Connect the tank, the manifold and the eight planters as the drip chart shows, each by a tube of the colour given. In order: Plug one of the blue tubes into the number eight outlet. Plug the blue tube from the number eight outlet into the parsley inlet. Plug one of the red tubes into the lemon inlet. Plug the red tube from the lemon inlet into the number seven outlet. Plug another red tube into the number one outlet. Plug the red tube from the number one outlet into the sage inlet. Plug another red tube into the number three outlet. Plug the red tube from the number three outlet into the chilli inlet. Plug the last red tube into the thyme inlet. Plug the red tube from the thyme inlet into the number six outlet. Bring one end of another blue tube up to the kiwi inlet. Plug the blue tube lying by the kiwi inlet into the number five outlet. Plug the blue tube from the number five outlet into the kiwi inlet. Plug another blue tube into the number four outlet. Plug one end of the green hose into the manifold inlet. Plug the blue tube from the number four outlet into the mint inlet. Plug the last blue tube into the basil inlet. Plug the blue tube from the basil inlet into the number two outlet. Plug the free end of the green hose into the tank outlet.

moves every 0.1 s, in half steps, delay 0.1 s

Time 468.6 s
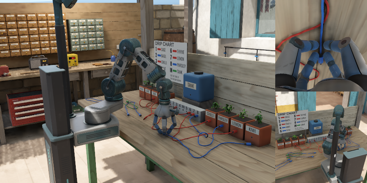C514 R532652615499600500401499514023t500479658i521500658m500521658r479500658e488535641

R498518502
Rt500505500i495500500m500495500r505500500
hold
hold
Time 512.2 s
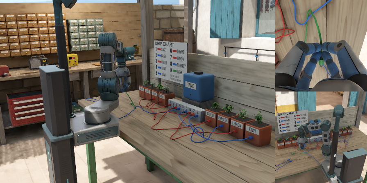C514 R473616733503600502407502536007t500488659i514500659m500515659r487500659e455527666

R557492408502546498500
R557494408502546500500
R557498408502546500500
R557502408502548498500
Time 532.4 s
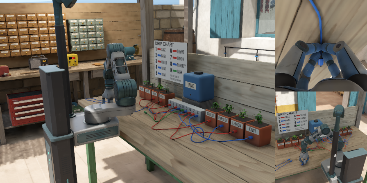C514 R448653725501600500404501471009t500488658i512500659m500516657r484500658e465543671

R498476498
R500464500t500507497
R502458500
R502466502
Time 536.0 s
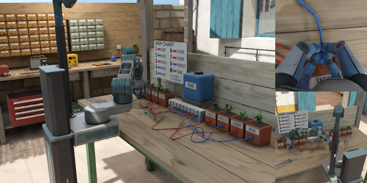C514 R500646785506597523528476593003t500489659i513500659m500512656r488500656e484565701

R517490508496490502500
R517492508498492502500
R513498505
R510498503
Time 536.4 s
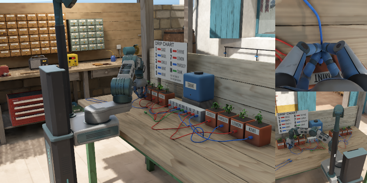C514 R503645786504597522523478595003t500489659i513500659m500512656r488500656e486566702

R509500505
hold
R504498502500500500500
hold
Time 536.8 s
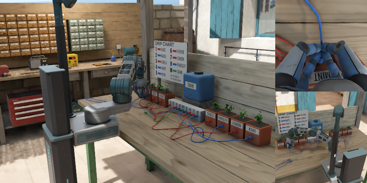C514 R504645787504597522523478595003t500489659i513500659m500512656r488500656e487567703

hold
R504502502t500509495i489500494m500496498r505500497
R506504503t500512494i484500492m500492496r510500495
R511502505t500513493i483500491m500491495r511500494
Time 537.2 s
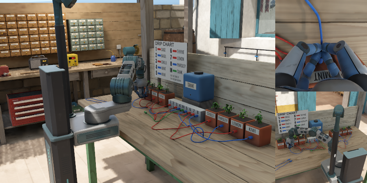C514 R504645787504597522523478595003t500489659i513500659m500511655r488500656e487567704

R515500505
R517500504
R518500504
R523498506
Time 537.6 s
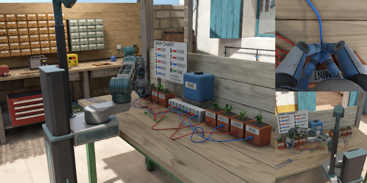C514 R505645788503598522523478595001t500490659i512500659m500510655r489500656e487568705

R523498508
hold
R510498503i484500491
hold
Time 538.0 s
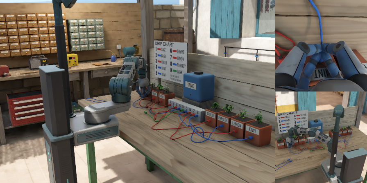C514 R507645789503598521523478595000t500491658i511500658m500510655r489500656e488569706

hold
R504500498t500518490i475500484m500483490r519500489
R499500494t500521487i470500479m500478485r524500484
R497500494t500514490i479500485m500485490r517500489
Rt500499497i496500495m500500499r501500498
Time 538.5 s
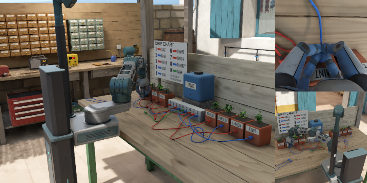C514 R507645788504597522523478595000t500492658i510500658m500510655r490500655e488569705

Rt500489499i509500499m500510502r490500502
Rt500488500i511500500m500512503r488500502
Rt500489501i510500501r491500503
Rt500496501i505500501m500505502r495500502
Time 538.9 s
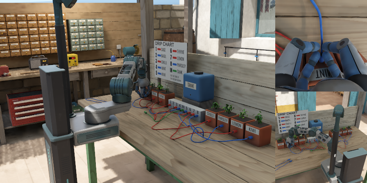C514 R507645788504597522523478595018t500481657i518500657m500518656r482500656e488568704

Rm500501501r496500502
R500496498r497500501
R489482493
R474466484498502502500
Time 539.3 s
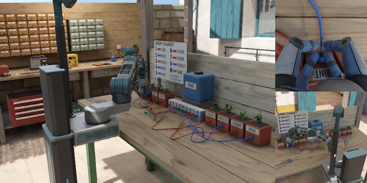C514 R507644788504597522524478595023t500479657i521500657m500521658r479500658e488568704

R452454477496512504500r500500499
R435454474497528506500r501500499
R427462475493544509500
R428472479491556513500r501500500
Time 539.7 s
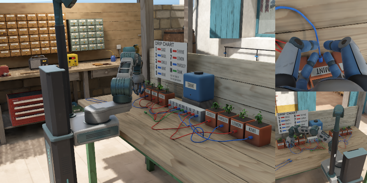C514 R496635783504598520538480590023t500479657i521500657m500521658r478500657e484560700

R428478485489562513500e466490503
R432480486489564511500
R432482486489566511500
R430484487489566509500
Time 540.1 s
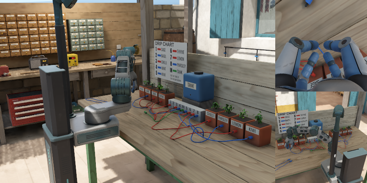C514 R481630779502599511576491565023t500479657i521500657m500521658r479500657e476556700

R431484489489564507500
R427486491488560505500
R429488491490550505500
R433488490494540503500
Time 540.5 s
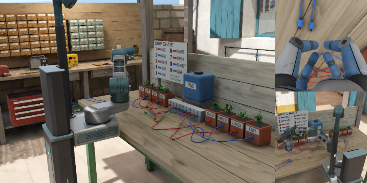C514 R465627776501600503597499525023t500479657i521500657m500521658r479500657e468555702

R447490491496526500500
R459492496
R480498498
R494498499500500502500
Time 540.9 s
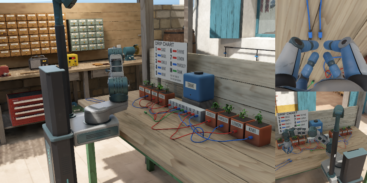C514 R455625775501600500600499510023t500479657i521500657m500521658r479500657e463553703

hold
R502500500
R498504500e500494504
R491524507
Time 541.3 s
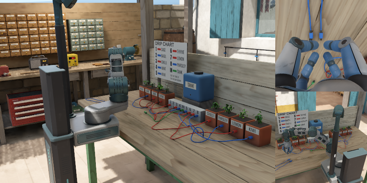C514 R455625775500600500600500509023t500479657i521500657m500521658r479500657e463553703

R479548514
R472572521
R472580523
R481578516500502500500
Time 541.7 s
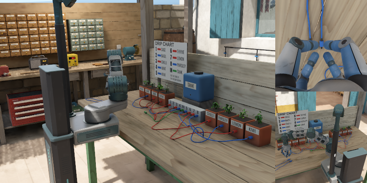C514 R450637778500600500600500510023t500479657i521500657m500521658r479500657e460556707

R489568511
R495550507
R498536502
R502530500
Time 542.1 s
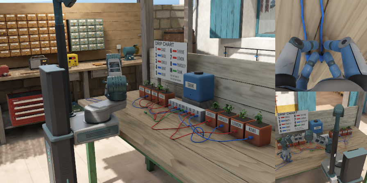C514 R448649780500600499600500509023t500479657i521500657m500521658r479500657e458563712

R502526500
R500516500
R500512500t500505500i495500500m500495500r505500500
hold
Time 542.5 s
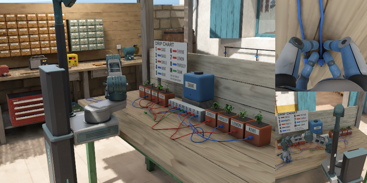C514 R448653780500600500600500509022t500479657i521500657m500520657r479500657e458565713

Rt500505500
Rt500505500i495500500m500495500r505500500
Rt500505500i495500500m500495500r505500500
Rt500505500i495500500m500495500
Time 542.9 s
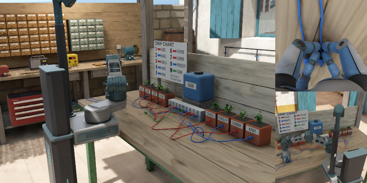C514 R448653780500600500600500509011t500485657i515500657m500515657r484500657e458565713

Rt500505500i495500500m500495500r505500500
Rt500506499i494500499m500494499r506500499
Rt500507499i493500499m500493499r507500499
Rt500503499i492500499m500492499r508500499
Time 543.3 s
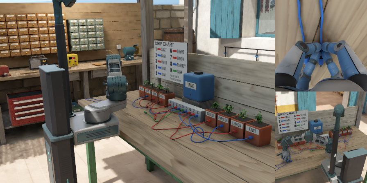C514 R448653780500600500600500509007t500488659i514500659m500514659r486500659e458565713

Ri491500498m500494498r508500498
Rt500502498i495500498m500496498r510500498
R500516498t500507497i491500495m500491495r509500495
R500506498t500508497i490500495m500490495r510500495
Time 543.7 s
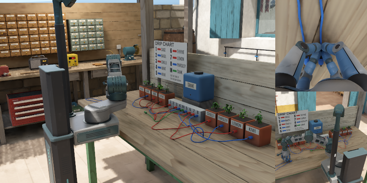C514 R448653780500600501600500509007t500488659i513500660m500514660r488500660e458565713

R500496498
R500482498
R500468498
R502460500
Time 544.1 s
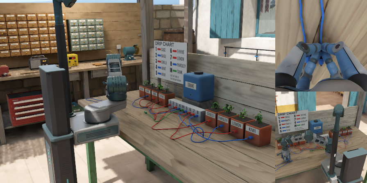C514 R448650780500600500600500509005t500489659i512500660m500513659r488500660e458564712

R502462500
R502474500
hold
hold
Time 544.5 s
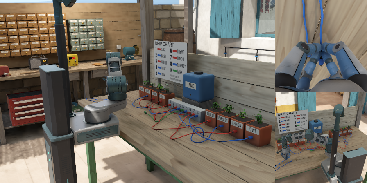C514 R449644780500600500600500509005t500489659i512500660m500513659r488500660e458561711

hold
R511480507506492501500
R526464516513480505500
R540460522521466508500e545484472
R549470525529456509500e559490464
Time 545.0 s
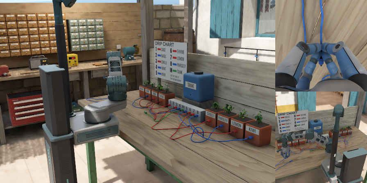C514 R450641782499600503599501513005t500489659i512500660m500513659r488500660e460559709

R553482529535450507500
R553492529539446504500i490500495m500489495
R551502529538444500500t500508496r510500495
R549510529538446496500i489500494m500488494r511500494
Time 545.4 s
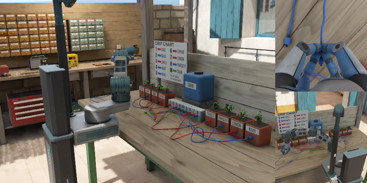C514 R461636789489596525587497549005t500489659i512500660m500513659r488500660e472557702

R551516529537446492500
R551518529535448489500
R555522529531450485500
R555528531527454483500
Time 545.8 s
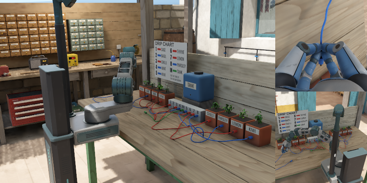C514 R472638796480588543561477576005t500489659i512500659m500513659r488500659e483561699

R557530533521464486500
R557528531513476489500
R551520527507488493500e526546522
R540512520
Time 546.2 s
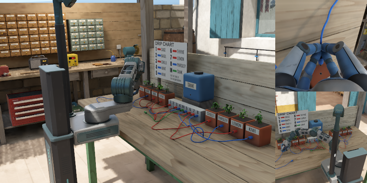C514 R484644802476583550536460584005t500489659i512500659m500513659r488500659e490570702

R523504510t500507497i491500496m500490496r509500496
R508500503
hold
Rm500490495
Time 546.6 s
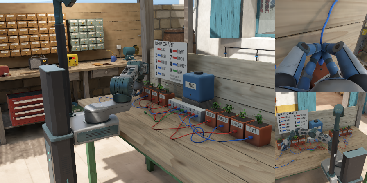C514 R489645805476583551534458584005t500489659i512500660m500513660r488500660e493575705

Ri490500495
hold
hold
hold
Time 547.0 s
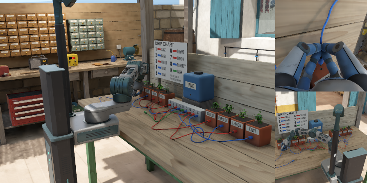C514 R489645805476583551534458584005t500489659i512500660m500513660r488500660e493575705

hold
hold
hold
hold
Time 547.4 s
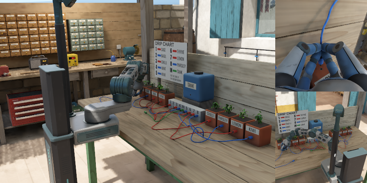C514 R489645805476583551534458584005t500489659i512500660m500513660r488500660e493575705

hold
R509500505500496500500
R517500508500492498500
R519500506
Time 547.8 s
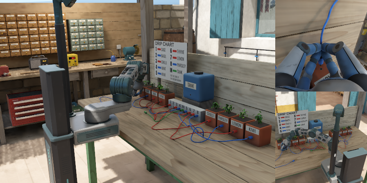C514 R490645806476583551533458585005t500489659i512500660m500513660r488500660e493576705

R513500505
R511498505502500500500
R511498505
hold
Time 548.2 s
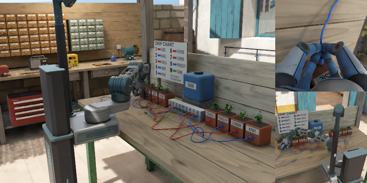C514 R493645807475583550530457585005t500489659i512500660m500513660r488500660e495578707

R504500502
hold
hold
hold
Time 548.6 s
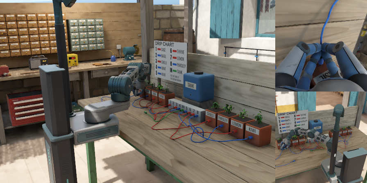C514 R493645807475583550530457585005t500489659i512500660m500513660r488500660e495579708

R506498499502502498500t500508496i488500494m500488494r511500494
R510498501502502496500t500511494i484500492m500484492r515500492
R514498503501504494500t500512493i482500490m500482490r517500490
R515500505503506494500t500513493i481500489m500480489r518500489
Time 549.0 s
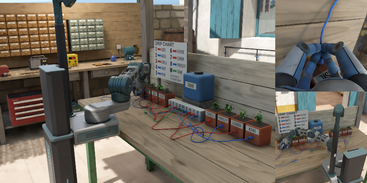C514 R494645808476583551530456585004t500490659i512500660m500513659r488500659e495578707

R517500504503506494500
R520496504504506496500m500481490r518500490
R521496506
R527498505502504498500
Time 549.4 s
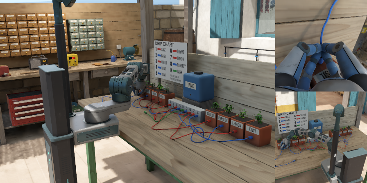C514 R495645808480583553530454583003t500490658i511500659m500512659r488500659e494577706

hold
hold
R520498504
hold
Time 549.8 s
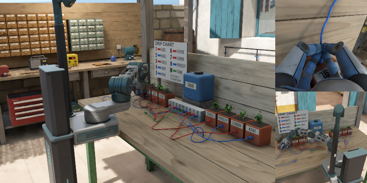C514 R496645809481583553530454583003t500490658i511500659m500512659r488500659e494577706

hold
R512498499t500515492i477500487m500477487r522500487
R505500493t500518489i472500482m500472483r527500483
R505500493t500511492i481500487m500480487r519500487
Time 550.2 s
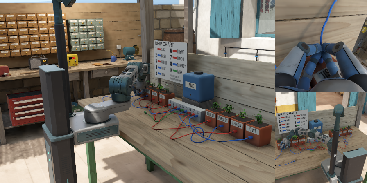C514 R495645809481583553530454583003t500491658i511500659m500512659r488500659e494577706

R506500497t500498497i497500495m500496495r503500495
R506500499t500489499i509500498m500507498r492500498
Rt500488501i510500499m500509499r490500499
Rt500488502i510500500m500509500r490500500
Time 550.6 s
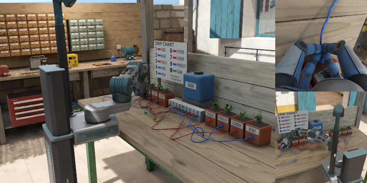C514 R495645808482582554531453583007t500488656i513500657m500514657r487500657e494576705

Rt500496501i505500501
R504500502500500500500m500501500r493500501
R506496497t500502500
R498482484i499500500
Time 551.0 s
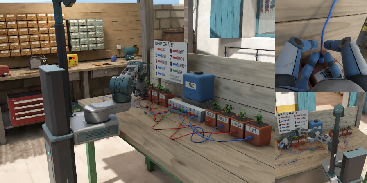C514 R495645808482582554531453582025t500478658i522500658m500522657r481500656e493576705

R487466467r495500501
R463456451494506505500r499500501e488450455
R444458445487516507500r502500500e474448456
R439464446479528512500r503500500e465446467
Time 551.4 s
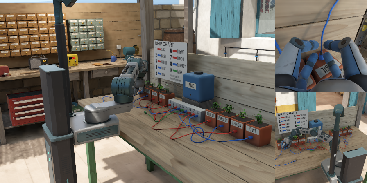C514 R492639802483583553534454582022t500479658i521500658m500521657r476500658e493569699

R443470447473538517500
R447478449471544517500
R451484450469546515500r501500500
R453486450469550513500
